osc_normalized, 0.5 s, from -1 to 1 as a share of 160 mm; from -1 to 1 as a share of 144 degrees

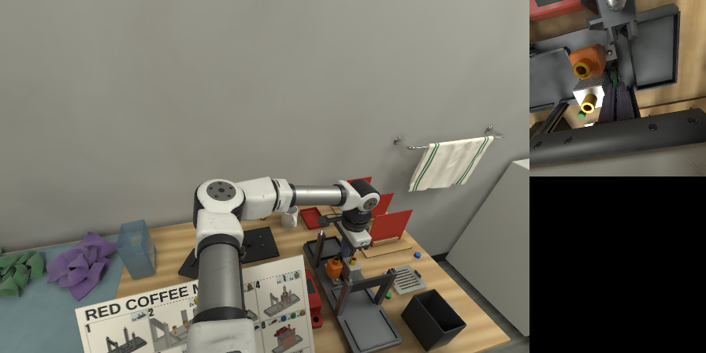R 647 -364 84, 0 0 -100, 100 0 0, 1. Base. Camera 255 -20 681, 80 -19 -57, -23 -97 0

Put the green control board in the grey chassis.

[0.001, -0.004, 0.102, 0.000, 0.000, 0.000, 0.82, 0.000, 0.000, 0.000]
